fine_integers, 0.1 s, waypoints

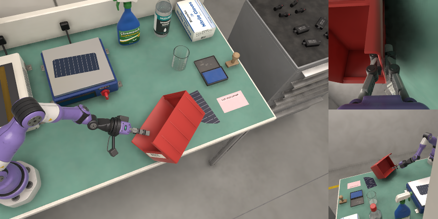R 342 -332 56, 36 -79 -49, 9 55 -83, 3. Camera -4 -462 988, 45 10 -89, 38 -92 9
34178,-33243,5568,-1411,24298,-13304,278

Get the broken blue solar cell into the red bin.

34178,-33269,5510,-1543,24300,-13293,1000
